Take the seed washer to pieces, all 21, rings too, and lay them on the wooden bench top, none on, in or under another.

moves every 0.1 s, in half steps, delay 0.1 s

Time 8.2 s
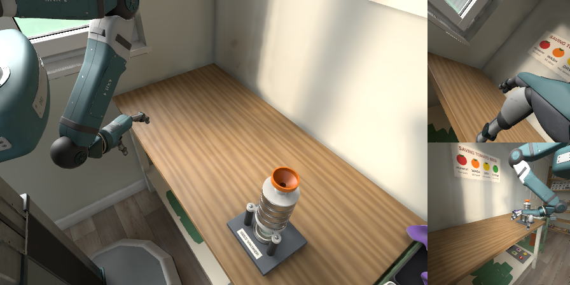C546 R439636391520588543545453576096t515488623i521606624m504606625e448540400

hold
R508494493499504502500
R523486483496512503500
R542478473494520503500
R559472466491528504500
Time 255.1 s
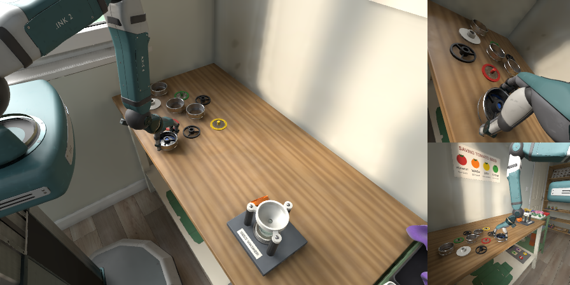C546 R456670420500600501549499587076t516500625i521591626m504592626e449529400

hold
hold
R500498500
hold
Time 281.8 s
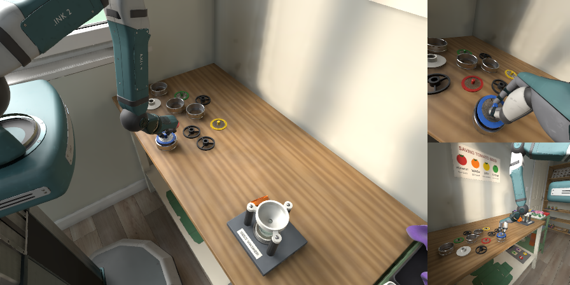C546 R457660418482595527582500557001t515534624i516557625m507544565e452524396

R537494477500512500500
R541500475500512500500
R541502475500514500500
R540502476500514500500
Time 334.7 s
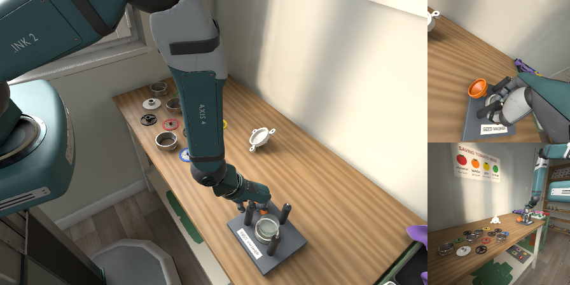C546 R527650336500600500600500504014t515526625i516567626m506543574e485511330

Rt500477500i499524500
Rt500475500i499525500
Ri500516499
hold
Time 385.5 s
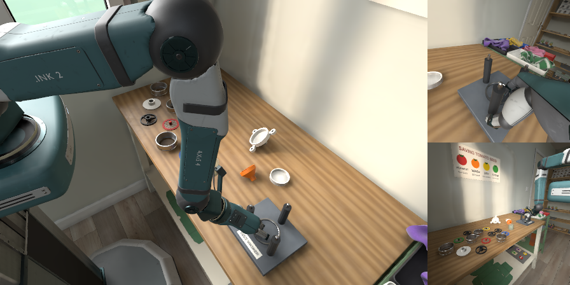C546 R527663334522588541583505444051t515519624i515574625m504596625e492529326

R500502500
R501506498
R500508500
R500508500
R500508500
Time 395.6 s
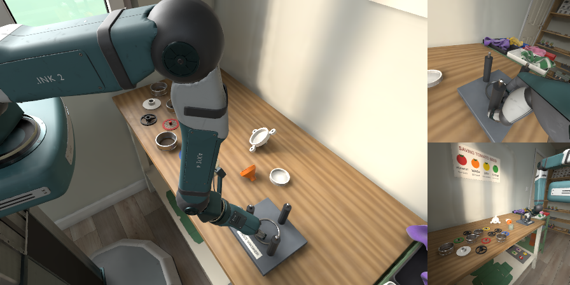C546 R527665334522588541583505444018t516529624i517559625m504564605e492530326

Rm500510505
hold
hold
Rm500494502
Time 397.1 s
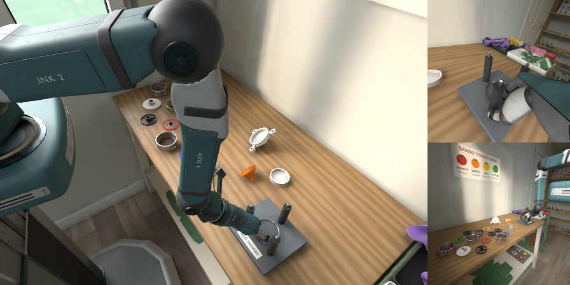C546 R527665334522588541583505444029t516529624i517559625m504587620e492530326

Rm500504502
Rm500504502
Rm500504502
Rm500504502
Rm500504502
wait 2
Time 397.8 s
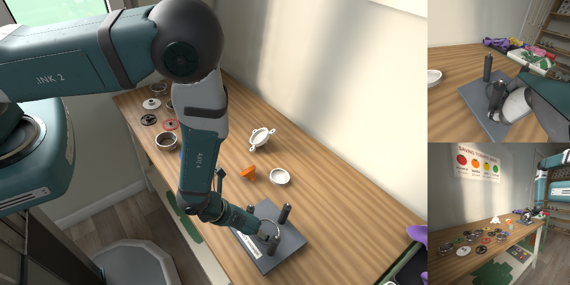C546 R527665334522588541583505444034t516529624i517559625m504597625e492530326

Rm500502500
Rm500504500
Rm500506500
Ri502485494m500506501
hold
Rm499500501
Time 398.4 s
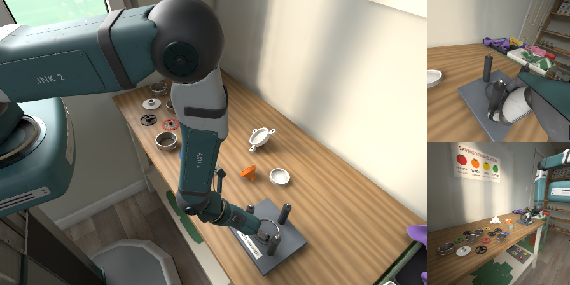C546 R527665334522588541583505444037t516529624i518559625m504603625e492530326

hold
hold
hold
R504498502502500505500
R504498502501500510500
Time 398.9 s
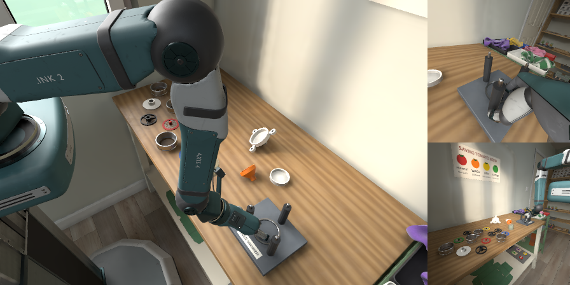C546 R526665334522589541583505444037t516529624i518560626m505603626e492530326

R505496503500500512500
R504496505500500512500m498495499
R504496505500500512500
R503496506500500512500m497494500
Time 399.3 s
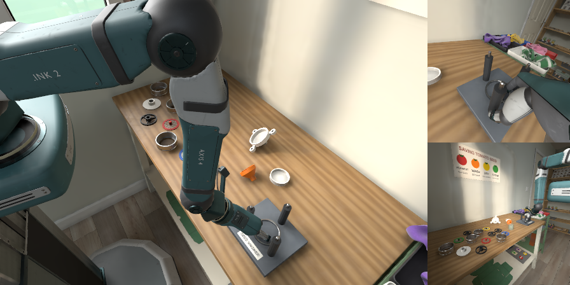C546 R527664333516590540583510445037t514529624i518560626m506603625e492528325

Rt505526491
Rm498495500
R502498505503502504500
hold
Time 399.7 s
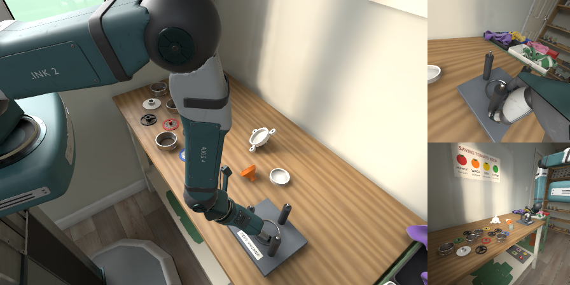C546 R527664333513591540582512445036t514530624i518560626m505602624e491526325

hold
hold
Rm498496500
hold
hold
Rm499498500
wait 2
R504496505500500504500
R504496505500500509500
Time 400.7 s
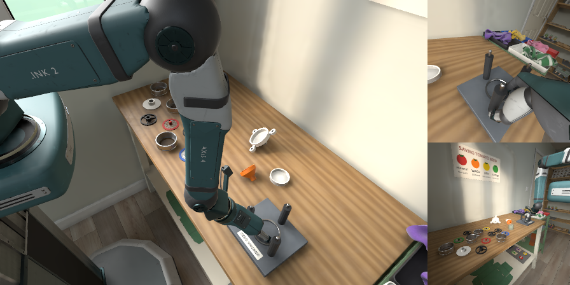C546 R527664333513590541582513444035t513530624i519561626m504599623e491526325

R504496505500500512500
R504496505500500512500
R504498505500500512500
R503498506500500512500
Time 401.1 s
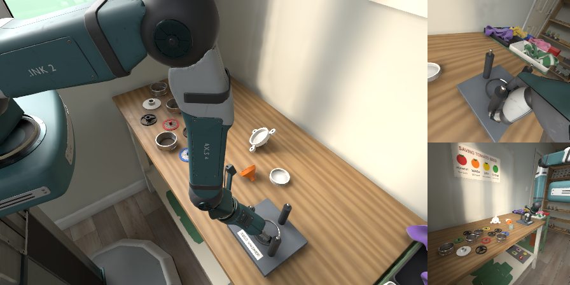C546 R527664333507591540582518445035t513530624i519561626m505599622e491524325

R503498506
R503498506502500505500
R502498508i501484494
Rm497498501
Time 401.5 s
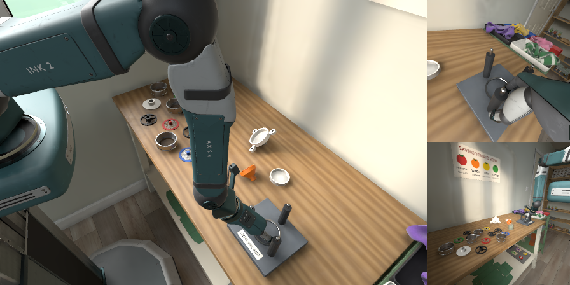C546 R527664333503592540581521446035t513530624i519560626m506599622e490523325

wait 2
R502498508501500507500
R502496508501500510500
R504496509502500513500
R503498511502500513500
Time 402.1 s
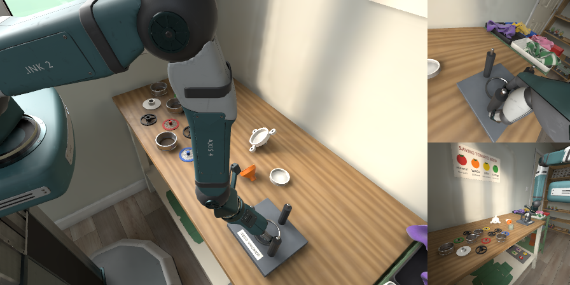C546 R527663333500592539581523446035t513530624i519560626m506599622e490523325

R501498510502500513500
R501498510502500513500
hold
hold
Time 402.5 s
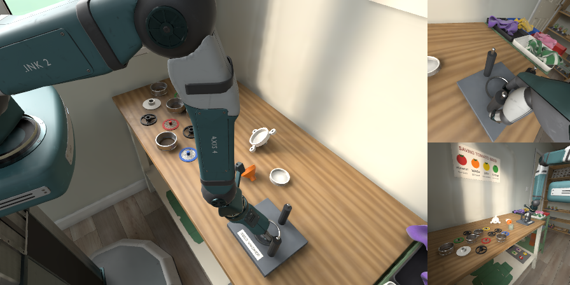C546 R527663333495592539580527447035t512530624i520560626m506600622e490521325

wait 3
R500498512502502508500
R500498512502502513500
R500498512501500514500
R500498512501500514500
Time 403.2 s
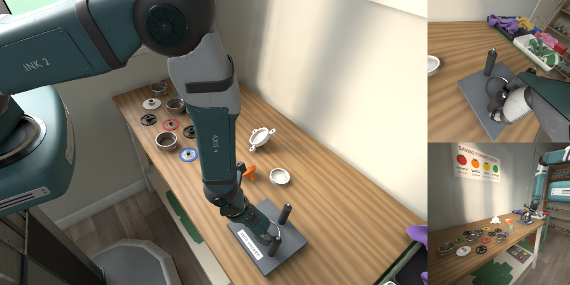C546 R527663333493592539580529447035t512530624i520561626m507600621e490521325

R500498513501500514500
R500498513502502513500
R500500513503502511500
R500500513
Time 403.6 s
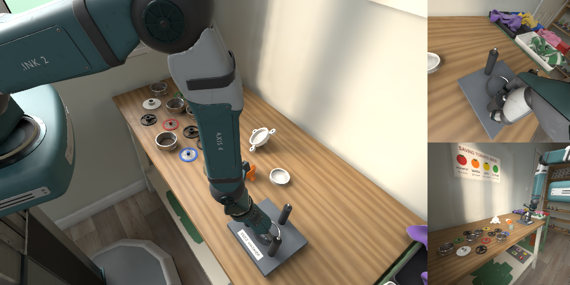C546 R527662333488592538579532448035t512531624i520561626m507600621e489520325

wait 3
R500502513
hold
R500504513
hold
hold
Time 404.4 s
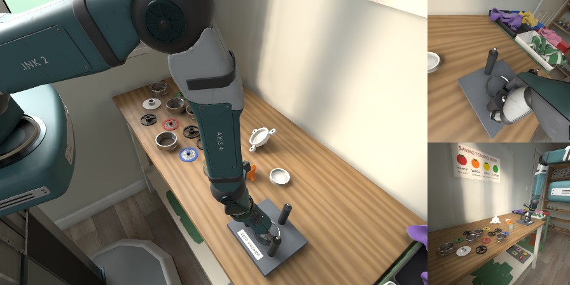C546 R527663333487591538579533448035t512531624i520561626m507600621e489520325

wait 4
Rt515485500i500512500m500499500
Rt514477499i499509499
Rt514478498i498509499
Rt511486497i499507500m500501500
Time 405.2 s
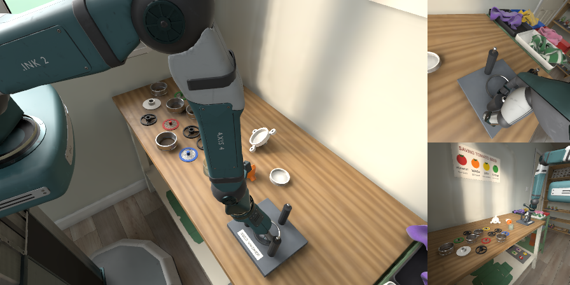C546 R527663333486591539578534447053t524516624i519569625m507599621e489520325

Rt507493498i500502501
R499504506501500503500t502498500i501499501m500501501
Rt497501501m500500501
Rt496502500m501499501
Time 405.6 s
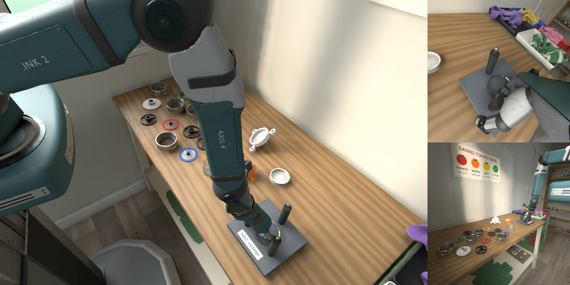C546 R527663334486591539577535447064t531506622i519572626m507599621e489520326

Rt495502500
Rt494501500
Rt495501500
hold
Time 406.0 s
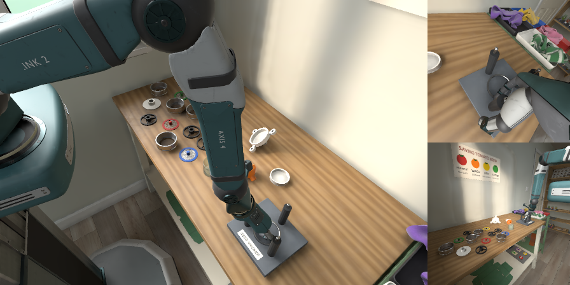C546 R527663334485591539577535447061t524508623i519571626m507598621e489520326

Rt501500500
R497502505501502498500t503500499m500499500
R497502505502504496500t505500499
R496502503502506492500t506497499m499502500
R497502501502508488500t495498500
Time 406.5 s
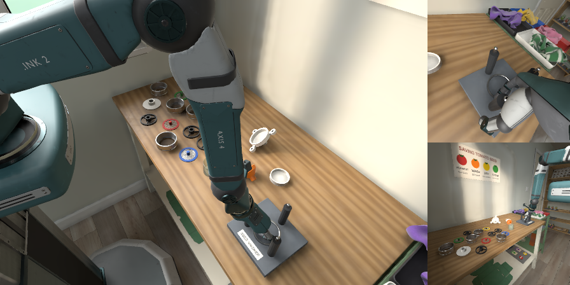C546 R527663334487591540577534446060t525509622i519571626m507598621e489520326

R496500498504510484500t490499500
R495500497506512481500t489500500m500501500
R496500495505512478500
R496500495505510478500i501501500
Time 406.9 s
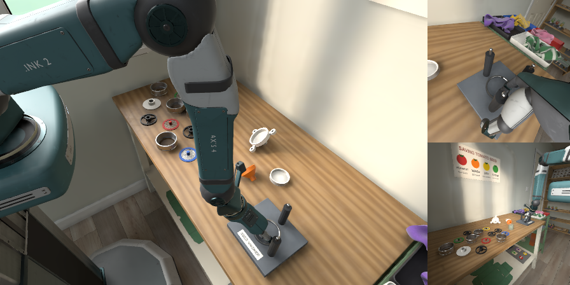C546 R526663334502590543577526441063t517507621i519571626m507600621e490522325

R495502497505510478500
R496506500505508478500t499501500i501501499
R496506500505508478500i501501499
R496506500505506478500
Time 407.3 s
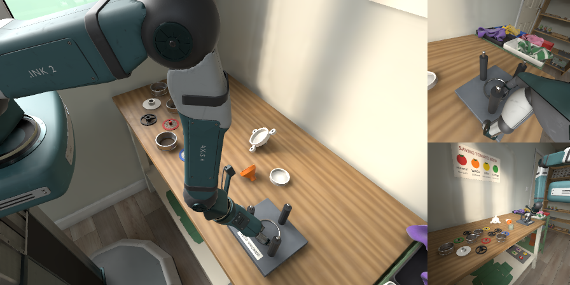C546 R526663333519587546576516437063t516507621i520571625m507600621e491527325

R496506500505506478500
R496508500505506478500
R496508498504506480500
R498506499505504482500
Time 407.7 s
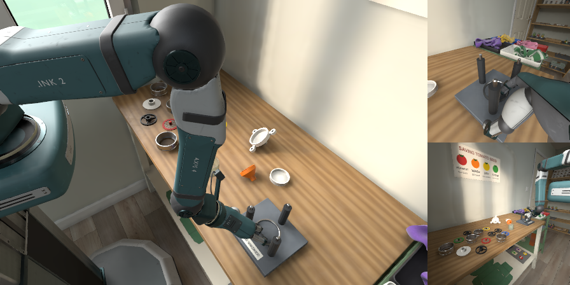C546 R526664333533582547575508435063t515508621i521572625m507600621e493533325

R498502499504504489500
R497502501502502492500
hold
hold
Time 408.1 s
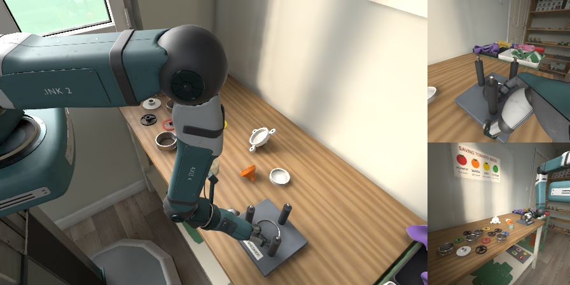C546 R526665333541577548574502433063t515508621i521572625m507600621e494538325

hold
Rt501506502i500499500
Rt503519501
Rt503519501
Rt503512501
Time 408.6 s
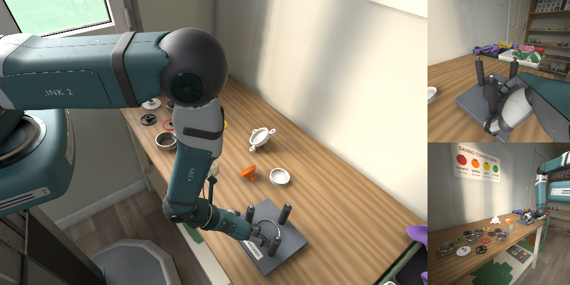C546 R526665333542577548574502433056t516514623i521572625m507600621e494539325

Rt501503501
Rt501500501
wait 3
R498504499
R496506498
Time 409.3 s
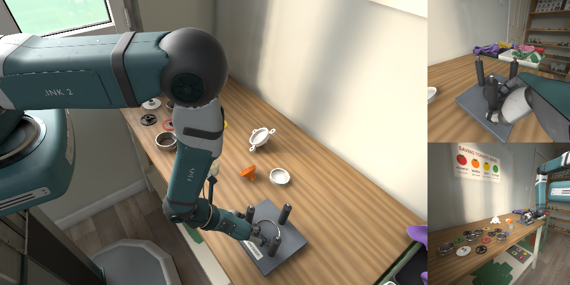C546 R526665333542577548574502433045t519525624i521571625m507600621e494539325

R496506498
hold
hold
hold
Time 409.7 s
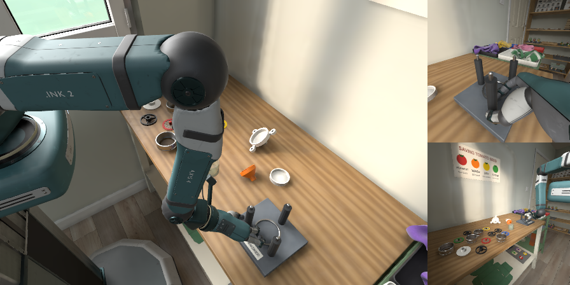C546 R525666333542577548574502433045t519525624i521571625m507600621e494540325

R500502500
R500506500
R500508500
R500510500
R500514500
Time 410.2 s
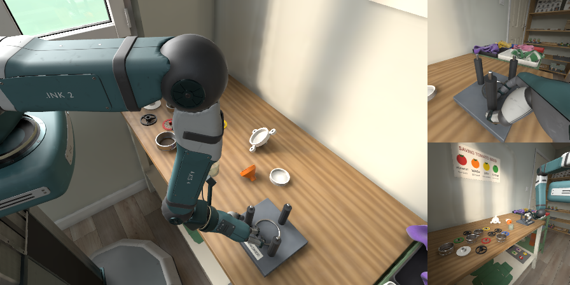C546 R525666333542577548574501433045t519525624i521571625m508599620e494541324

R500516500m498501501
R501500503502500501500
R500498504i501500501
hold
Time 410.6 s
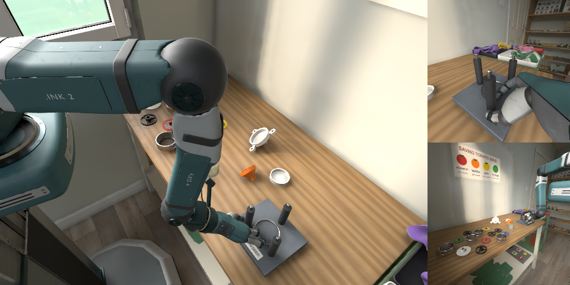C546 R526667332543577548574500433044t519525624i521571625m508598621e494541324

R499502502501500503500
Ri499500499
hold
R498504504
R500506504
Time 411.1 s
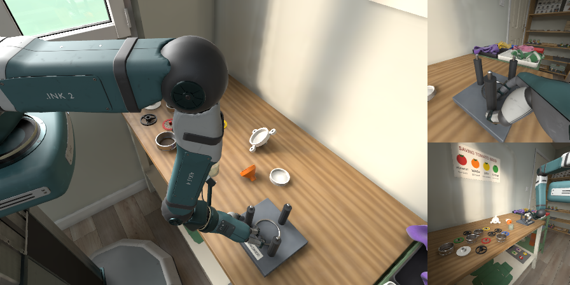C546 R525666332543577548574500433044t519525624i521571625m508599621e494541324

hold
hold
R500506504t500496500i500497500m500501500
Rt500511501i501487501m500503500
Rt500511500i500474490m500504500
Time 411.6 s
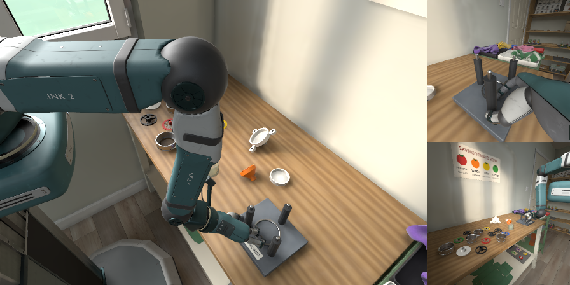C546 R525667332543577548574500433045t519524624i521570625m509599620e494541324

Ri500474490m499505501
Rt500513498i498476490m498505501
Rt500520495i497483493m496504501
Rt501528491m495502501
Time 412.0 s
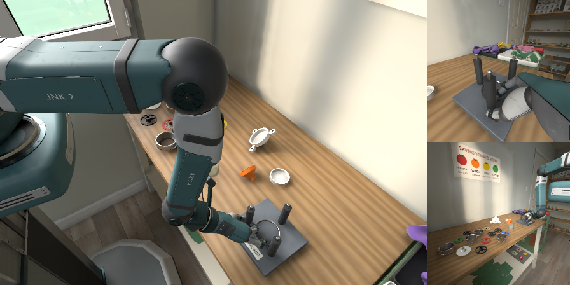C546 R526667332543577548574500433036t518529626i523559623m510602621e494541324

Rt502530490m494500501
Rt503531489m494498500
Rt504531488m495495500
Rt504531488m495492499
R501508503503502504500t505531488m497490499
hold
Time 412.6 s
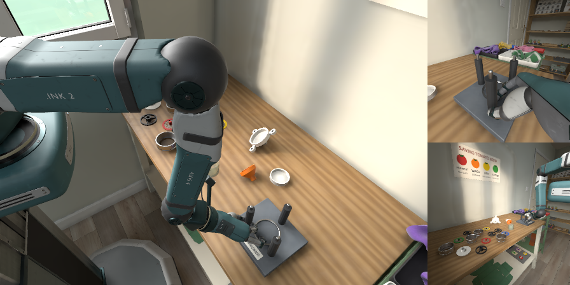C546 R525666333543577548574500433035t517532626i522561624m507603620e494541325

hold
R502504501501500507500
R502502501501500510500
R502500501500500512500
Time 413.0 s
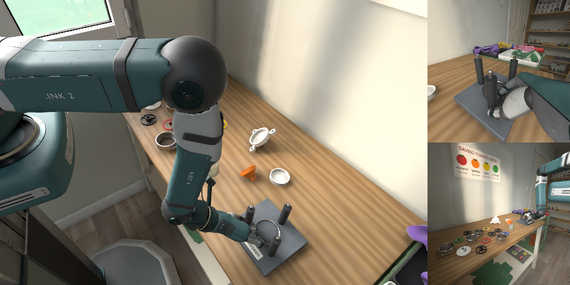C546 R525667333542577548574501433033t517532626i522561624m507599619e494541325

R502500501500500512500
R502498501502502513500
R502496501503502511500
hold
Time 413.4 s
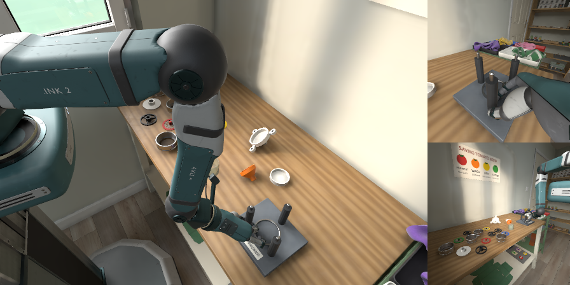C546 R525666333537580547574505433033t516532626i522561624m508599619e493537324

hold
hold
hold
hold
R503496504501500510500
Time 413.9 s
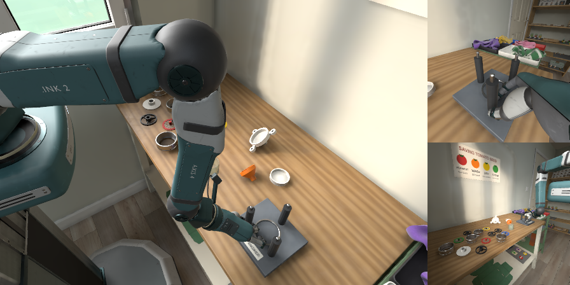C546 R526666332535581547574507433033t515532626i522560624m508599619e493536324

R503496504502500517500
R502496505503500520500
R502496505503500520500t506507498m500503503
Rt510511496m499503505
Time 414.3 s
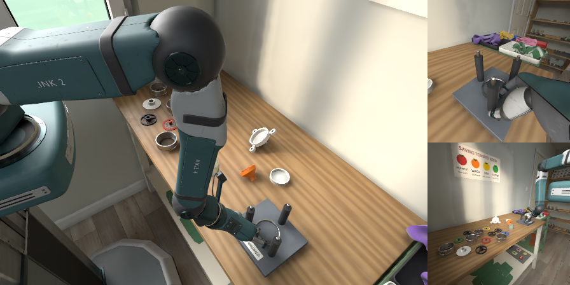C546 R526666332528584547574513434033t514531626i522560624m509599618e493532324

R499498506t513514494m497502505
Rt514516494m495504504
Rt514519493m493508502
Rt514525491m490511501
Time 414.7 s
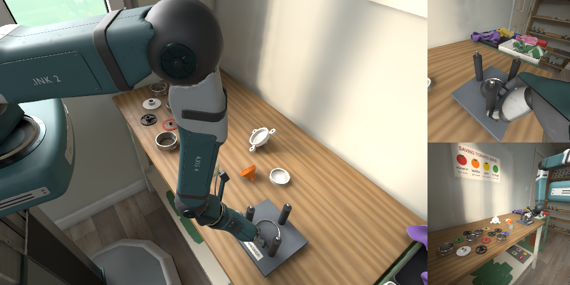C546 R525665331525585547574515434033t518530625i521559624m510597622e492530324

hold
hold
hold
R504504509504502514500
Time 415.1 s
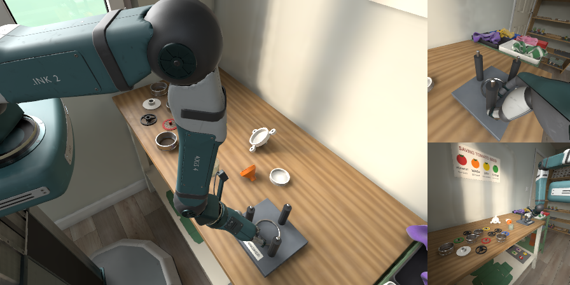C546 R525665332525585547574514434033t519532625i521560624m510599623e492530324

R506502510503500520500
R506502510503500524500
R506504510504502522500
R505506512504502518500t500506499m497501498
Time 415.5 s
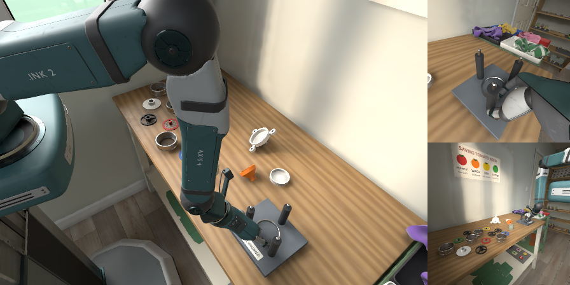C546 R525664332516587546574520436034t519532625i521561624m510600622e491526324

Rt501510498m495501496
R502506513t502515497m493502496
Rt505523494m491503497
Rt507527491m491504500
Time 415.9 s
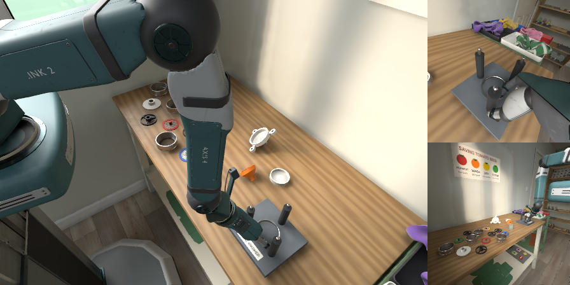C546 R526664332512588547572524435034t515530626i521559624m508600618e491525324

Rt510527491m492504503
hold
hold
Rt503503499i499485495m501499501
